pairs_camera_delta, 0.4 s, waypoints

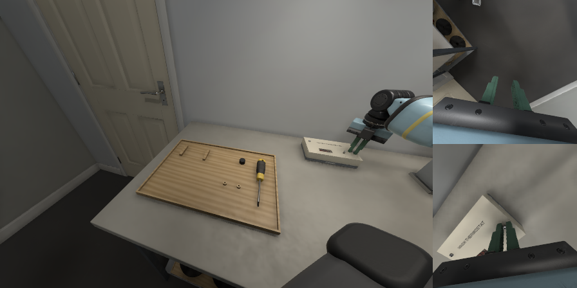R 567 26 595, -1 80 60, 65 46 -61, 8. L -651 240 221, -1 82 58, -91 24 -35, 30. Base. Head -25 36. Camera 430, 0 -81 -59

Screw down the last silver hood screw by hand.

R: position x=+0 y=+0 z=+0 rotation rx=-0.9 ry=+41.5 rz=+30.7 grip=-8 | L: position x=+0 y=+0 z=+0 | base forward=+0 left=+0 turn_left=+0.0
